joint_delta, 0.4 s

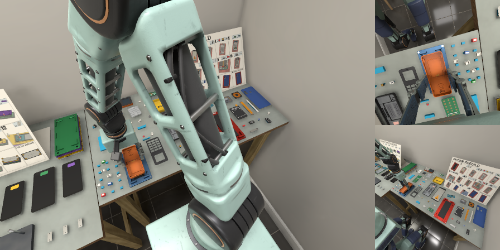R joints -20 22 6 129 -5 29 30, 363 152 55, 0 0 -100, 1 100 0, 57. Torso joints 330. Base. Camera -12 101 660, 55 -28 -78, -45 -89 0

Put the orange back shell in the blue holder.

R499507498507498487501492 B500500500
